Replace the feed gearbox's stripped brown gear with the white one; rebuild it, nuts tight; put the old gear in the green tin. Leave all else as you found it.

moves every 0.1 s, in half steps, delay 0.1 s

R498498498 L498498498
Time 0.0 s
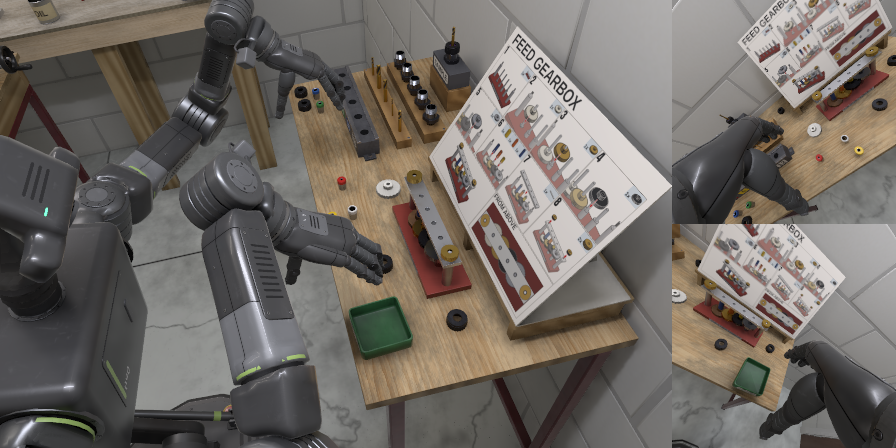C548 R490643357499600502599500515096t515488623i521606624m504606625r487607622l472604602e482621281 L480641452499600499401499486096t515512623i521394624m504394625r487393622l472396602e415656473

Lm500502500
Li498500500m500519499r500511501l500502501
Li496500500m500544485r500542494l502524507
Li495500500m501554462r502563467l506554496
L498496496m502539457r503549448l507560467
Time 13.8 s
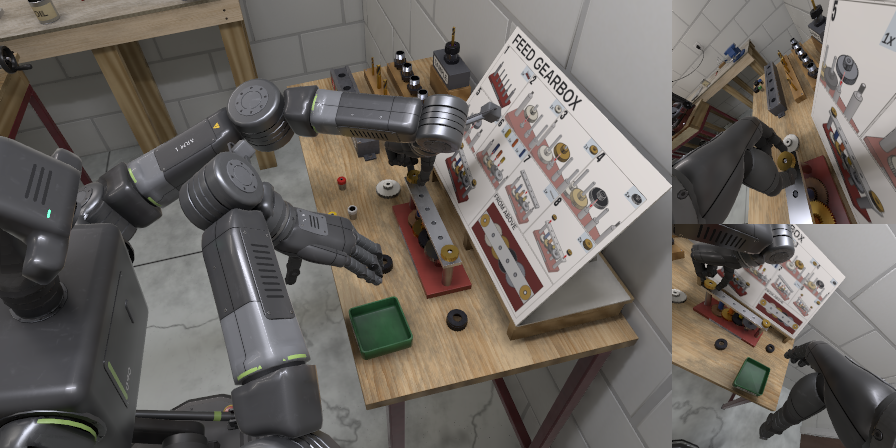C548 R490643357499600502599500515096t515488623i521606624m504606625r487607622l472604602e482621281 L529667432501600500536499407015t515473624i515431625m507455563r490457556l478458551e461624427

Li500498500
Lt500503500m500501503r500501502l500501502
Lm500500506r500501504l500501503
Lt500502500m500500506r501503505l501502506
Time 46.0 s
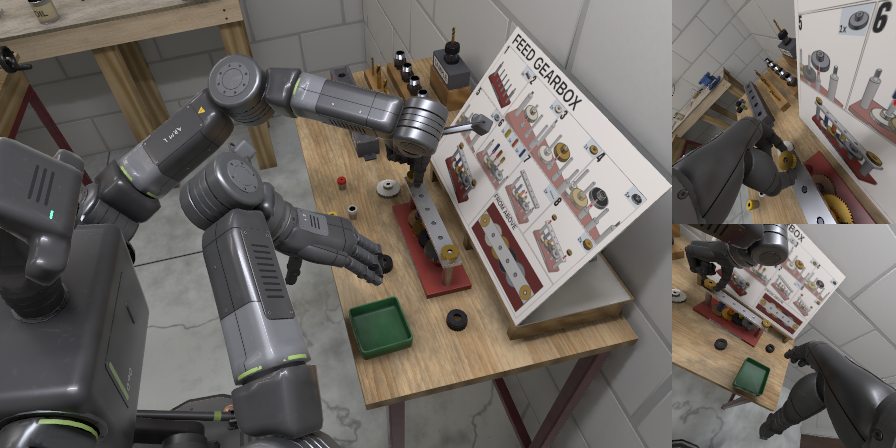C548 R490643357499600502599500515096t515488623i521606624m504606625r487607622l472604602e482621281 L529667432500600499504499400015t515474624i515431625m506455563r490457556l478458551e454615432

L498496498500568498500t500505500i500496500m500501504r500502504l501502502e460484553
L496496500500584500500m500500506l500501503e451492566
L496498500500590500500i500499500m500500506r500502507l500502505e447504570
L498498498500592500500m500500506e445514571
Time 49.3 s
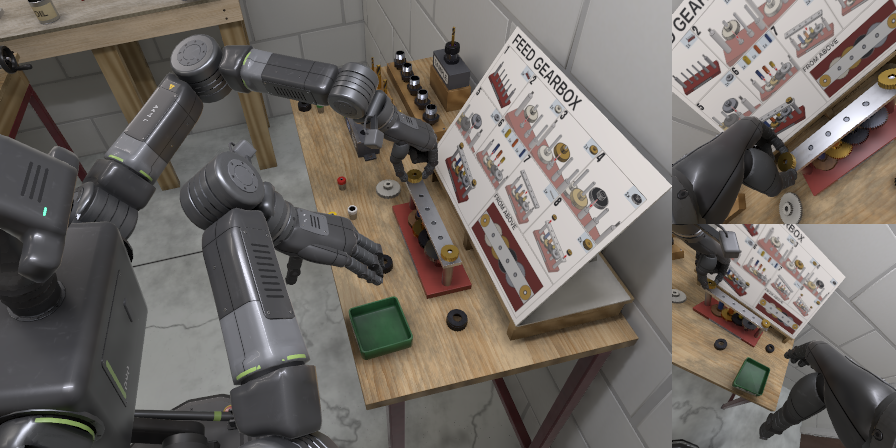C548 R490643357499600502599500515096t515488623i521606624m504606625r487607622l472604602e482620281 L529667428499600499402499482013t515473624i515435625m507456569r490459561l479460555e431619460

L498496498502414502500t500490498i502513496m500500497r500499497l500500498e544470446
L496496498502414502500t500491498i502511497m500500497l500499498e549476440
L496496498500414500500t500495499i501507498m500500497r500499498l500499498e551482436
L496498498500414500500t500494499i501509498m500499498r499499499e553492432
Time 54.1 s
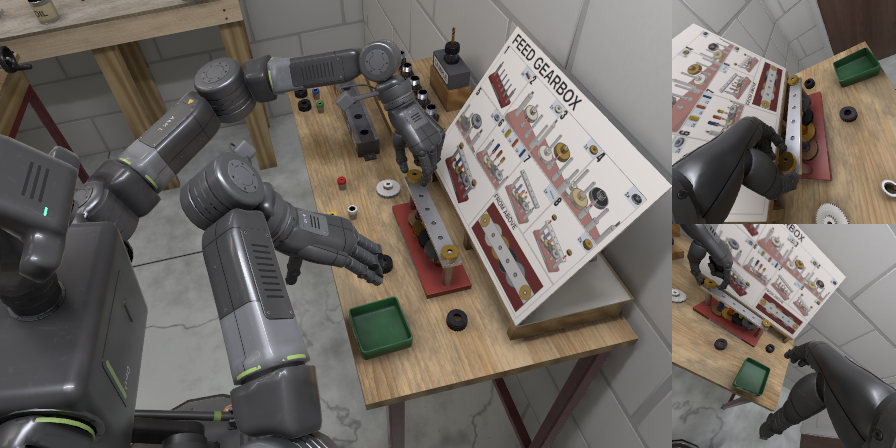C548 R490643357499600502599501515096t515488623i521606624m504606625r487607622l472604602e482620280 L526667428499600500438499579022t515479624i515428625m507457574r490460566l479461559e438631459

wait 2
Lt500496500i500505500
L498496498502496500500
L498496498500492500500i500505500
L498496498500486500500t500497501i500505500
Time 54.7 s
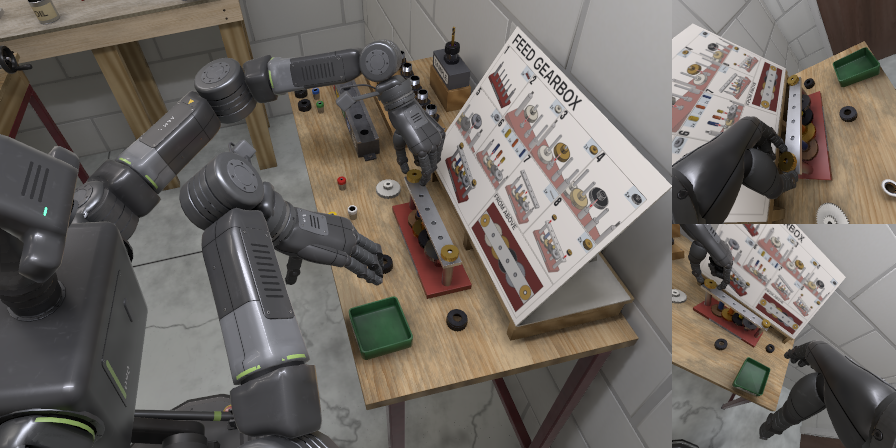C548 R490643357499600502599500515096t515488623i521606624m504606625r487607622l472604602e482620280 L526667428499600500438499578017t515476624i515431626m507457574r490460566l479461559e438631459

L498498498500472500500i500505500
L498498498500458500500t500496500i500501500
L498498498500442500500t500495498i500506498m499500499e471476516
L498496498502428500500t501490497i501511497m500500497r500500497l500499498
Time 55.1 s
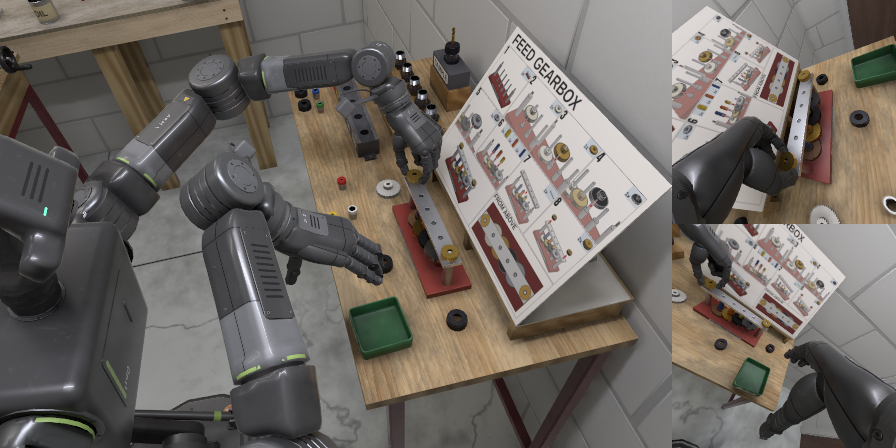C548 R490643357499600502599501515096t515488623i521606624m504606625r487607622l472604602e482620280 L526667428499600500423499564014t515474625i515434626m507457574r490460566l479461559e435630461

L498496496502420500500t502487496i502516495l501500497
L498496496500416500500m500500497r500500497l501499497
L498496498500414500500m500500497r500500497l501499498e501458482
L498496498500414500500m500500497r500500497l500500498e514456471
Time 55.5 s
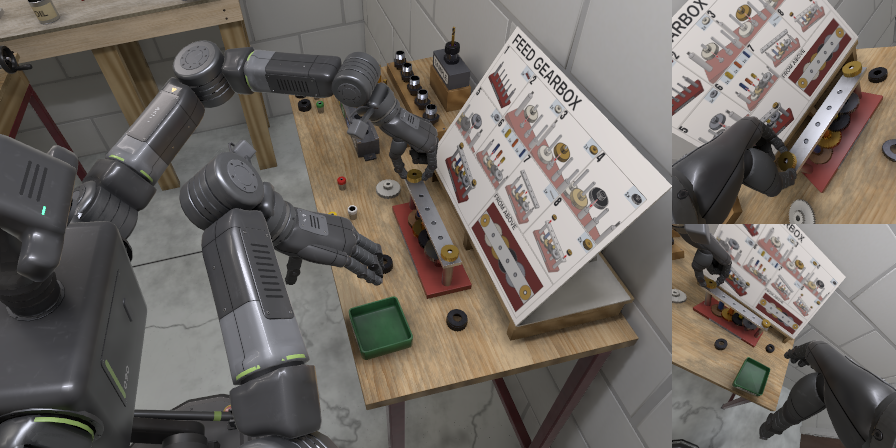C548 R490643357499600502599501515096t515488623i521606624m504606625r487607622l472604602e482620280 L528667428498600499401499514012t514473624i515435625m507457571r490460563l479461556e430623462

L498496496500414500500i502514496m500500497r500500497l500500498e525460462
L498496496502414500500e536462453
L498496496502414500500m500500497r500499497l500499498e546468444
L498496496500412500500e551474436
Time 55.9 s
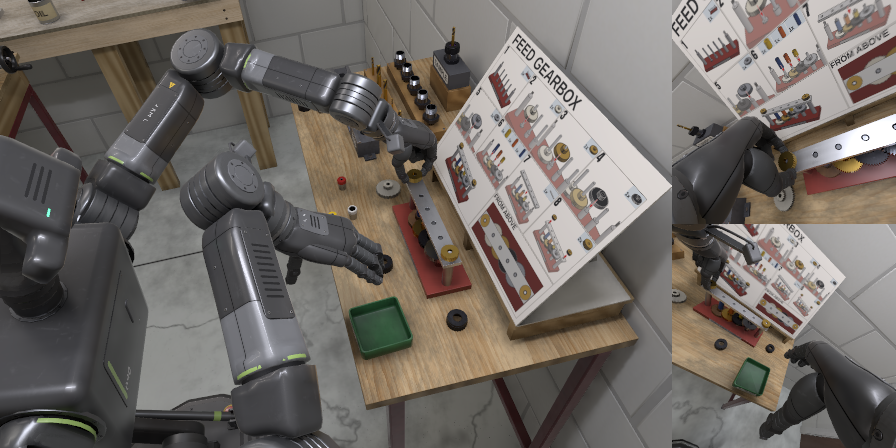C548 R490643357499600502599501515096t515488623i521606624m504606625r487607622l472604602e482621281 L529667429500600499412499453012t515473624i515435625m507457567r490460560l479460554e434614456

L498496496500412502500m500500497r500499498l500499498e555484431
L498496494500414502500e556494427
L498496494500418502500e554500427
L498496496500422502500m500499499r500499499l500499499
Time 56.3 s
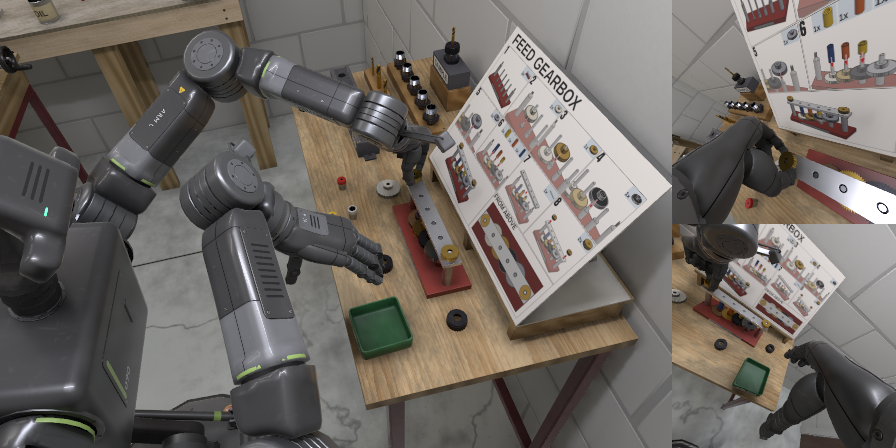C548 R490643357499600502599500515096t515488623i521606624m504606625r487607622l472604602e482621281 L529667431501600498457499410012t514473624i515435625m507457564r490459557l479459552e444610443

L498496496500434502500
L498496494500448502500
L498496494500464500500
L498496494500478500500
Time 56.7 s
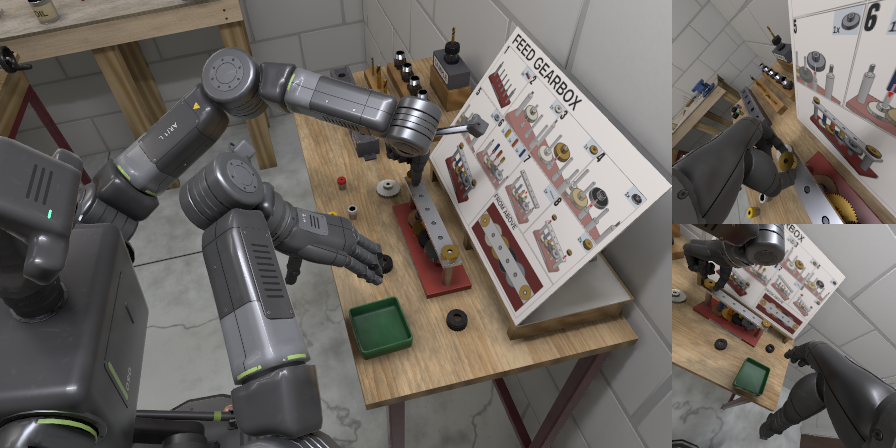C548 R490643357499600502599500515096t515488623i521606624m504606625r487607622l472604602e482621281 L529667432501600499504499400013t514473624i515435625m507456563r490458556l478458551e453613432

hold
L498494494
hold
hold
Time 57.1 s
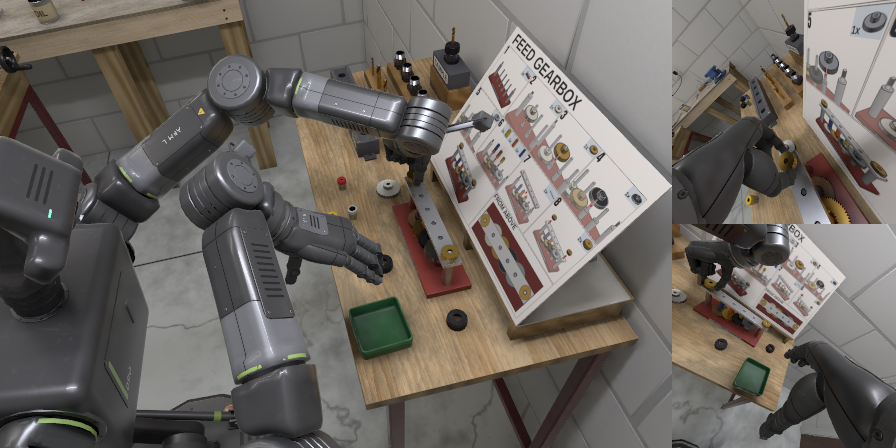C548 R490643357499600502599500515096t515488623i521606624m504606625r487607622l472604602e482621281 L528667432501600499514499401013t514473624i515435625m507456563r490458556l478458551e455614430

hold
Lt503487497m500499499r499499499
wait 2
Lt502494499i501507498
L500494494500502500500t499500500i500501500m500501501
L500494494500508500500t500501500i500499500
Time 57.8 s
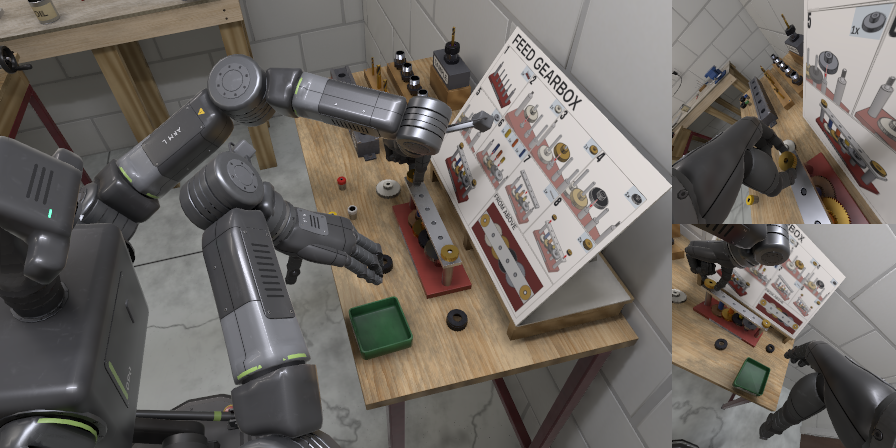C548 R490643357499600502599500515096t515488623i521606624m504606625r487607622l472604602e482621281 L528667432501600499514499401013t515473624i515434625m507455562r490457556l478458551e455614430

L498496496500518500500t500502500i500499500
L496498496500532500500t500503500e484488521
L496498498500548500500t500504500i501499500e475484534
L498498500500566500500i501498499e464486551
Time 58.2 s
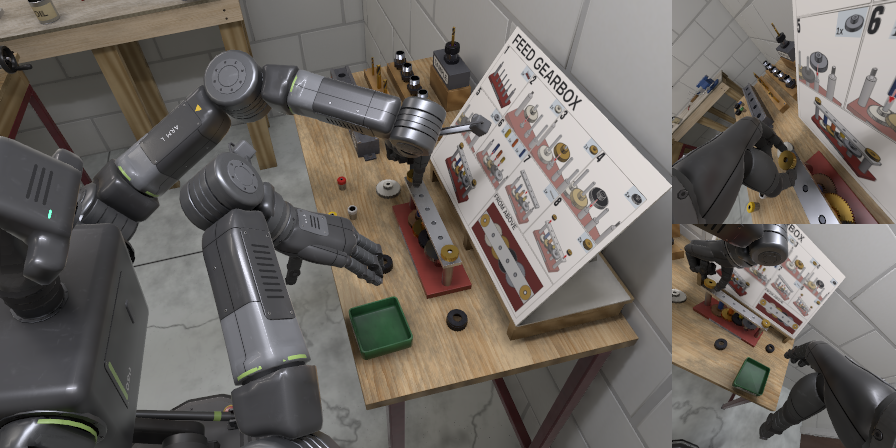C548 R490643357499600502599501515096t515488623i521606624m504606625r487607622l472604602e482621281 L529667431501600499501499400016t514475624i514431626m507456563r490457556l478458551e453612432

L498498500498580500500e455494564
L496498498498588500500i500498500m500500501r500501502l500501501e447504570
L496500500500594500500m500501506r500502504e446514575
L498496500500596498500t501501500m500501507r500501503l501502505e445522571
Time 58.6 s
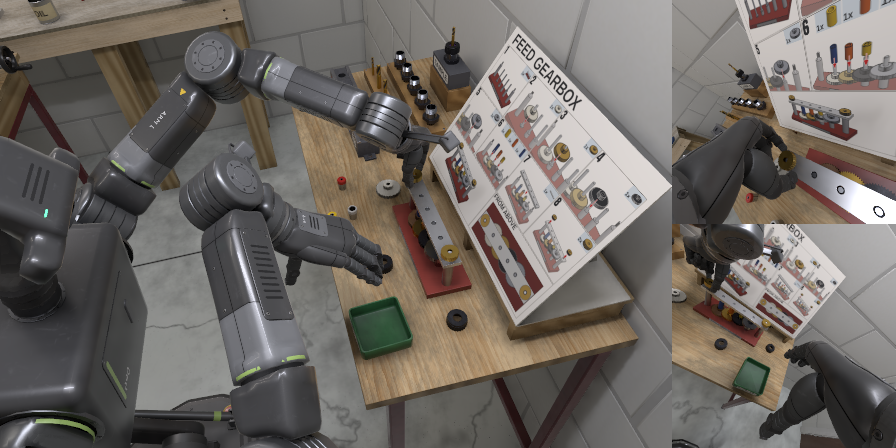C548 R490643357499600502599501515096t515488623i521606624m504606625r487607622l472604602e482621281 L529667430500600499455499411020t514477624i515429625m507456563r490457556l478458551e443611445

L496496500500596498500m500501507r500501506l501501503e451532564
L496502498500596500500m499500505l501501506e460544557
L500494498498594500500r500500504e469540545
L498498500498592500500r500500502l500501504e484544531
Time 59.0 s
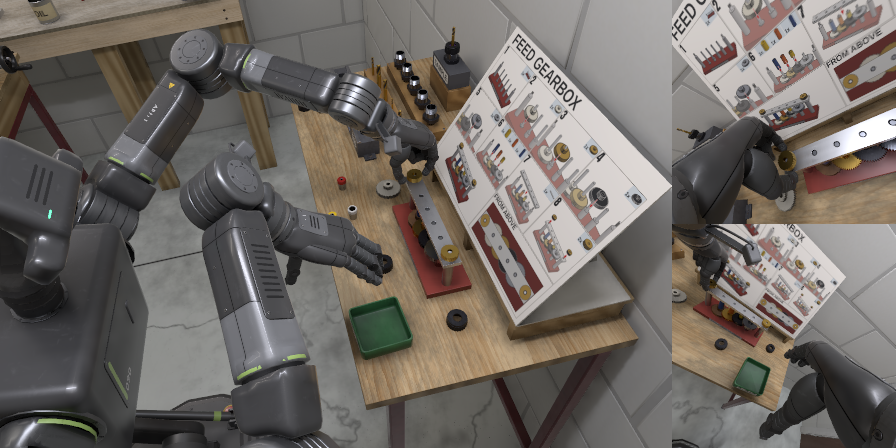C548 R490643357499600502599501515096t515488623i521606624m504606625r487607622l472604602e482621281 L528667429499600500407499463021t515478624i515428626m507457571r490459562l479460555e432616458

L498498500498590500500m500499501r500500502e498552522
L500500498498590500500
L500498500500592500500
L496500498500590500500e545556482
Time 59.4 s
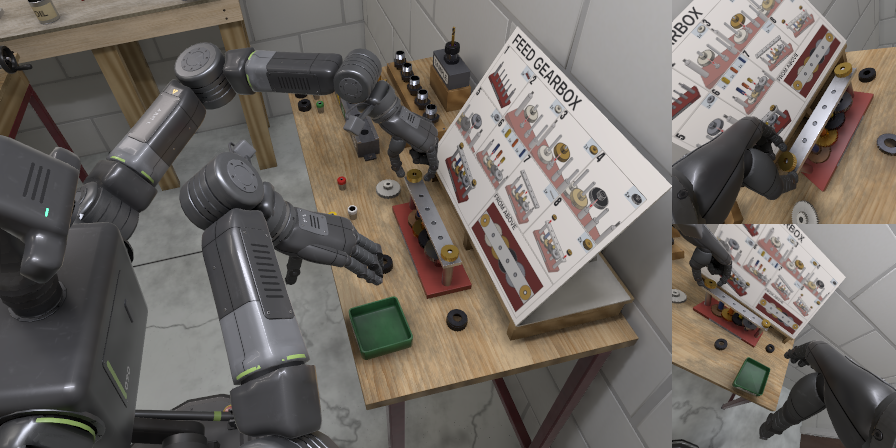C548 R490643357499600502599500515096t515488623i521606624m504606625r487607622l472604602e482620281 L527667428498600500407499537021t515478624i515428626m506456574r490460565l479461560e431626463

L496498498498588498500e554544470
L498502498498578500500
L500496496500564500500
L498498496502546500500
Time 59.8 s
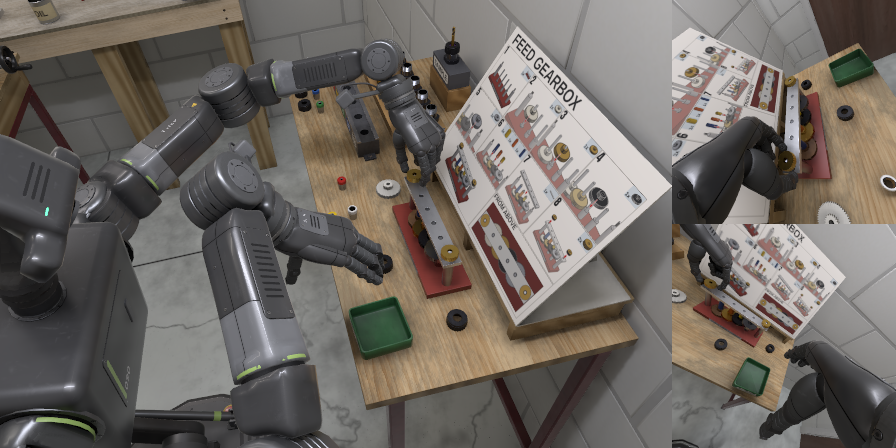C548 R490643357499600502599500515096t515488623i521606624m504606625r487607622l472604602e482620281 L526667428499600500446500584021t515478624i515428626m506456574r490460566l479461560e441634457

L496496498502528498500
L496498498500514500500
hold
hold
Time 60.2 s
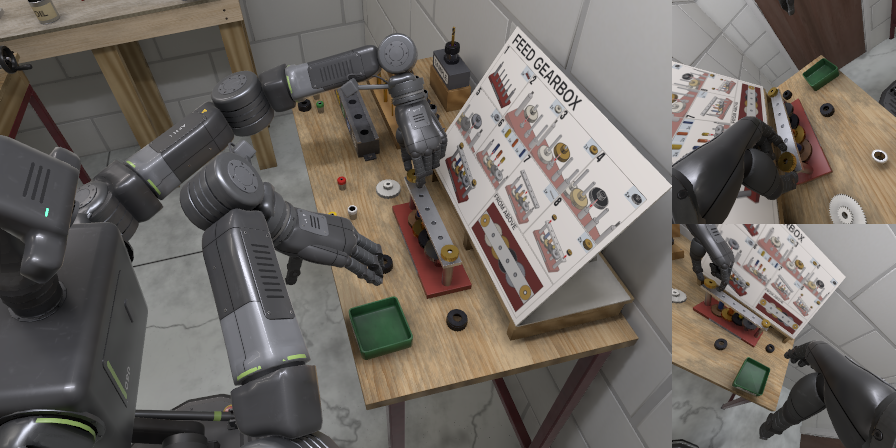C548 R490643357499600502599500515096t515488623i521606624m504606625r487607622l472604602e482620281 L525667428499600500468500595021t515478624i515428626m506456574r490460566l479461560e447635452

hold
Lt500497501i500505500
L500496498502498500500t500496501i500506500
L500496498502494500500t500496500i500506500
L498498498500486500500t500495500i500506500
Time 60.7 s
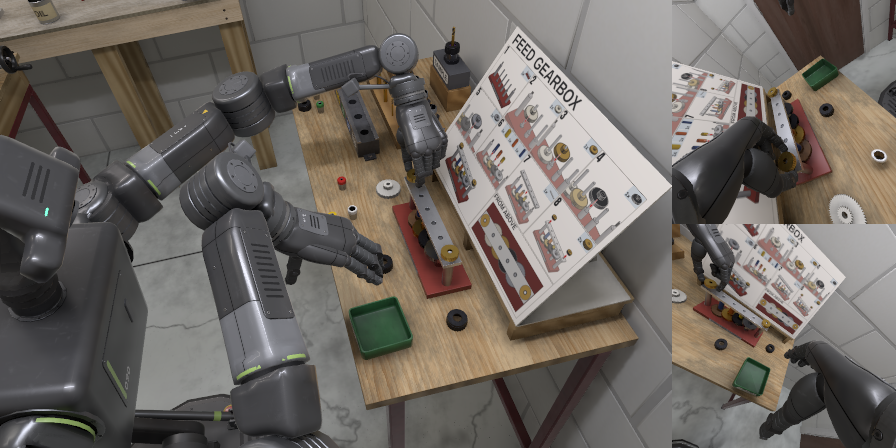C548 R490643357499600502599500515096t515488623i521606624m504606625r487607622l472604602e482620281 L525667429499600500468499595017t515476625i515431626m506456574r490460566l479461560e447635452

L496498498500474500500t500499500i500504500
L496498498500460500500t500494498i500506498l500500499
L498496498500444498500t501489497i501511496m500500497r500500497l501500498e455490540
L498496500500430498500t502485496i502514495l501500497
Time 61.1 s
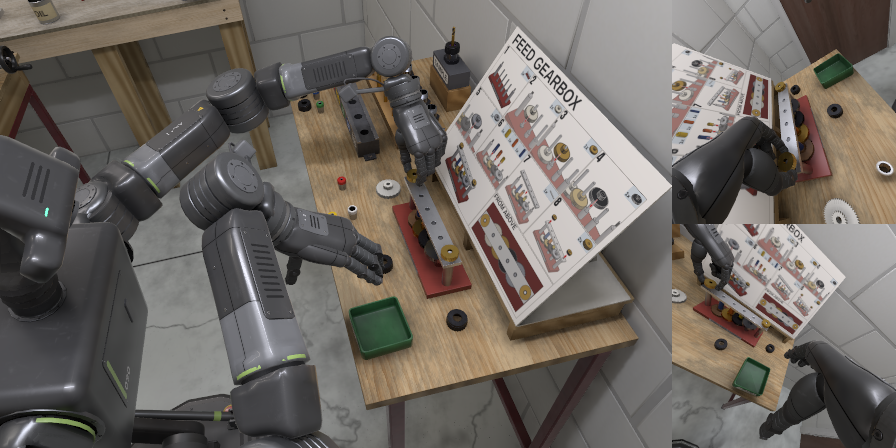C548 R490643357499600502599501515096t515488623i521606624m504606625r487607622l472604602e482620281 L525667428498600500455499589015t515475625i515434626m506456574r490460566l479461560e443635456

L498496500500420500500m500500497r500500497
L498496500500414500500i502514496m500500497r500500497l501500497
L498496498502412500500m500500497e471468514
L498496500502412500500m500500497r500500497l500499498e482462501
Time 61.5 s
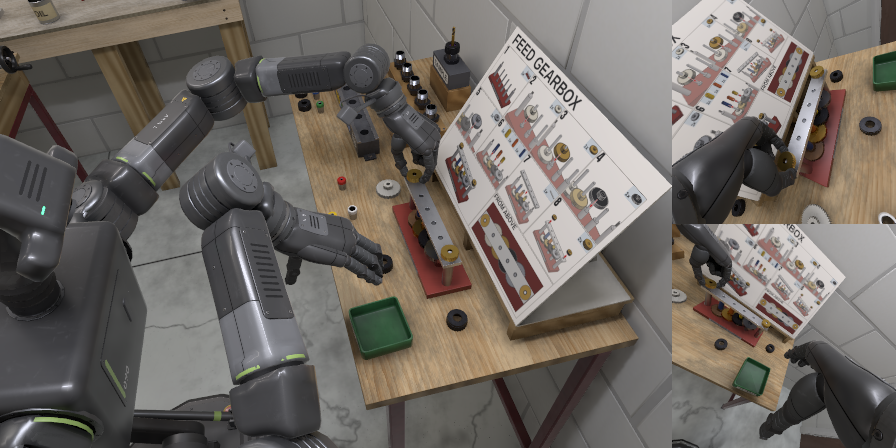C548 R490643357499600502599500515096t515488623i521606624m504606625r487607622l472604602e482620280 L527667428498600500416499554012t514472624i516434625m506456570r490460562l479461557e432631463

L498496500500410498500m500500497r500499497l500500498e495460490
L498496498502410498500
L498496498502410500500m500500497r500499498l500499498
L498494498500410502500
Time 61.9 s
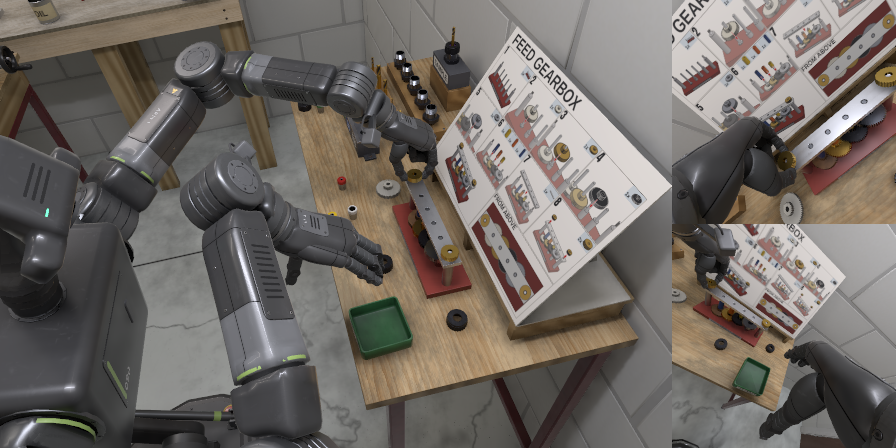C548 R490643357499600502599501515096t515488623i521606624m504606625r487607622l472604602e482621281 L528667429499600499401499485012t515472624i516434625m506456566r490459558l479461553e431623462

L498496498500410500500e546468446
L498496498502410500500m500499498r500499498l500499499e551470438
L498496498502410502500e557480431
L498496496500412502500e557490429
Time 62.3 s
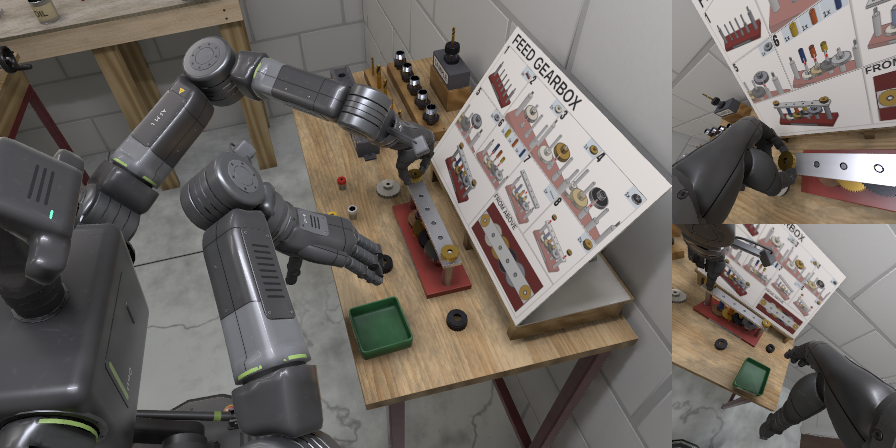C548 R490643357499600502599501515096t515488623i521606624m504606625r487607622l472604602e482621281 L529667430500600499432499427012t515472624i516434625m506456564r490458557l479459552e440617452

L498498496500418500500e553498432
L498496496502426500500
L498496496502438500500
L498498496500452500500
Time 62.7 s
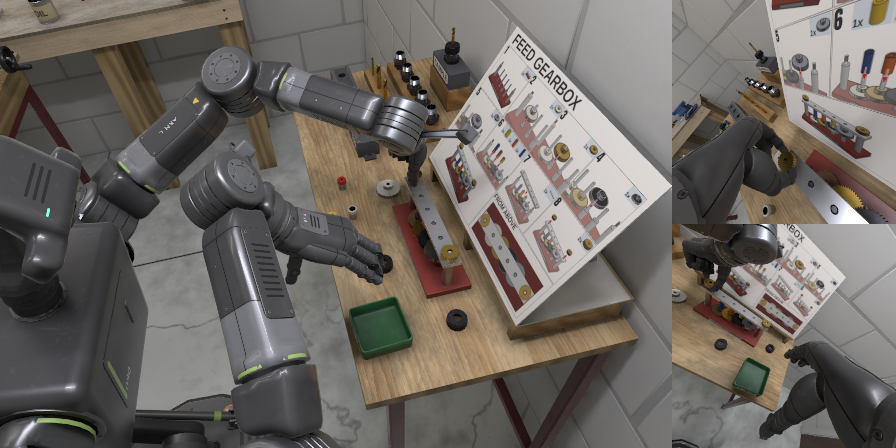C548 R490643357499600502599500515096t515488623i521606624m504606625r487607622l472604602e482620281 L529667431501600499486499401013t515472624i516434625m506455562r490458556l478459551e451616438

L498496496500468500500
L498496496500480500500
hold
L498494496500498500500
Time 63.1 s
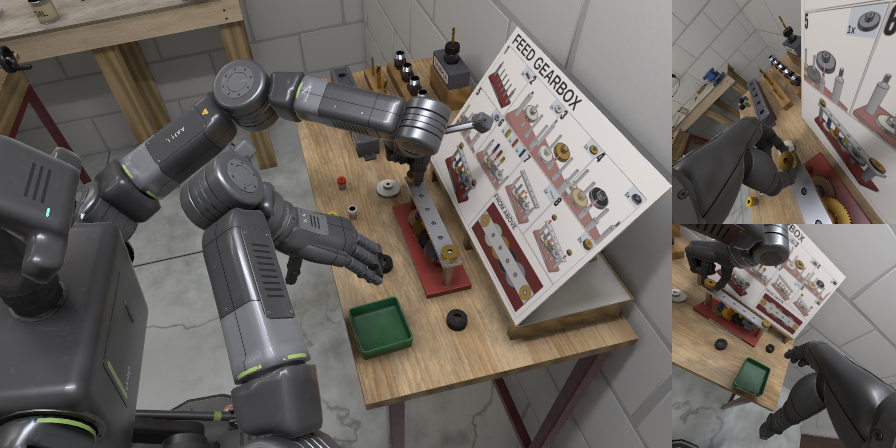C548 R490643357499600502599501515096t515488623i521606624m504606625r487607622l472604602e482620281 L528667432501600499512499401013t515472624i516434625m506455562r490458556l478459551e456618432

hold
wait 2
L498494496
Lt503488497r500499500l500499500
hold
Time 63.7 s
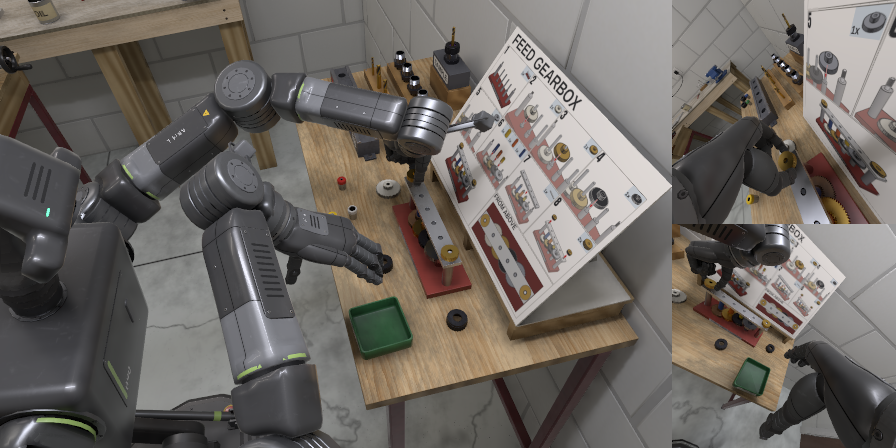C548 R490643357499600502599500515096t515488623i521606624m504606625r487607622l472604602e482620281 L528667432501600500515499401013t515472624i516434625m506455562r490458556l478459551e456618432

hold
Lt501494498i501507498
L498494496500504500500t499500500i500500501r500501500
L498494496500510500500t499501500i500499500l500501500
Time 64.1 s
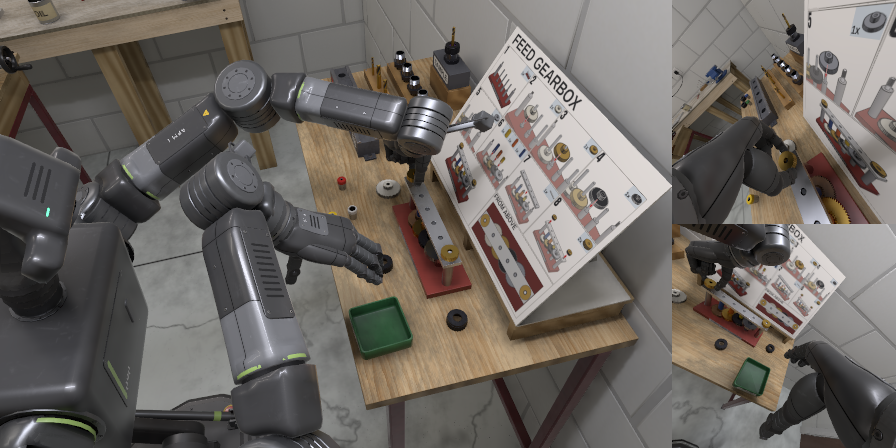C548 R490643357499600502599500515096t515488623i521606624m504606625r487607622l472604602e482620281 L528667432501600500514499401013t516473624i516433625m506455562r490457556l478458551e456618432

L498494496500518500500t499502500i500499500
L498496498500532500500t500502500i500499499
L498498498500548500500t500503500i500499499e473488536
L498498498498566500500t500504500i500498499e462488551
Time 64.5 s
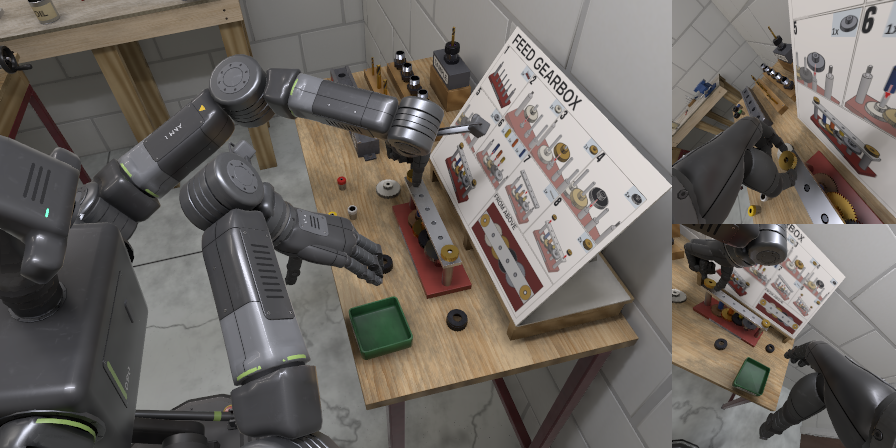C548 R490643357499600502599500515096t515488623i521606624m504606625r487607622l472604602e482621281 L529666431500600499496499400017t515475624i515430626m506455562r490458556l478459551e454617435

L498498500498580500500t500503500e453494564
L498498500500588498500m500501502r500500501l501500501e447504570
L496498498500594498500m500501506r500502503l501502503e445514571
L498498498500596500500r500501506l501502505e447524566
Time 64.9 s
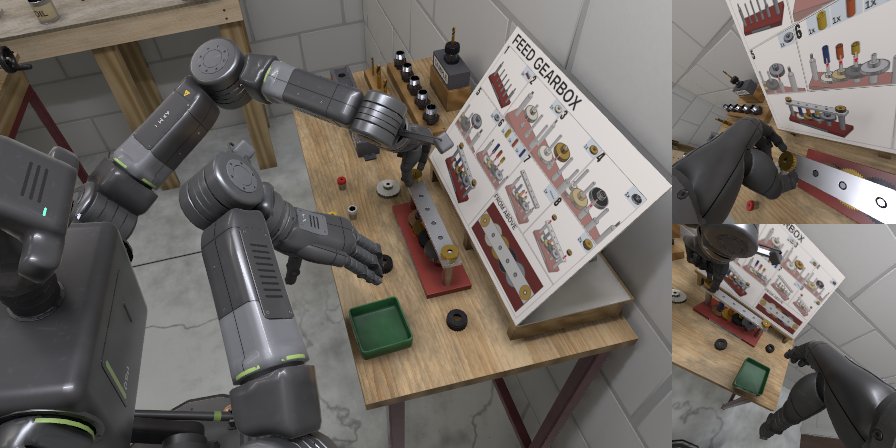C548 R490643357499600502599500515096t515488623i521606624m504606625r487607622l472604602e482620281 L529667430500600499447499415021t515478624i515429625m506455563r490458556l478459551e444616447

L498498498498598500500t500501500m500500506r500501504l500501503e449530560
L498498498498596500500m500500506l500500502e456536552
L498500500500596500500r500500502l500500502e467540541
L498494500498592498500e480534528
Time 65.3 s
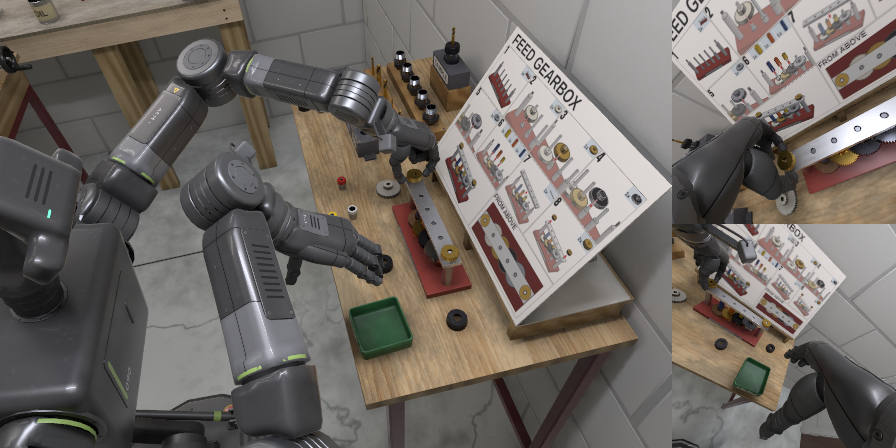C548 R490643357499600502599501515096t515488623i521606624m504606625r487607622l472604602e482621281 L528667429498600500402498479021t515478624i515428625m506456572r490460562l478461556e433622460

L498498500498590500500m500500501r500500502l500500502
L500496498498590498500m500500501r500500502e512546505
L500500498498590500500r500500502l500500502e529550492
L498500500500590500500r500500502
